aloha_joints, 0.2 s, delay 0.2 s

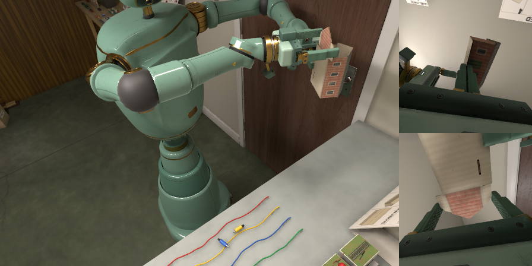R joints 115 25 -103 103 22 -48 -66, 590 39 1391, 83 56 0, -56 83 0, 103. L joints 91 53 -91 107 27 4 59, 561 87 1298, 55 -83 0, 83 55 -1, 1. Torso joints 436. Base. Camera 726 -659 1737, -48 56 -68, 83 55 -13
[1.596, 0.928, -1.587, 1.861, 0.479, 0.069, 1.032, 0.01, 2.015, 0.435, -1.806, 1.804, 0.389, -0.832, -1.145, 0.93, 0.436, 0.000, 0.000, 0.000]

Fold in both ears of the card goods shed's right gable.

[1.596, 0.928, -1.587, 1.861, 0.478, 0.070, 1.031, 0.00, 2.012, 0.408, -1.807, 1.755, 0.385, -0.806, -1.154, 0.81, 0.436, 0.000, 0.000, 0.000]
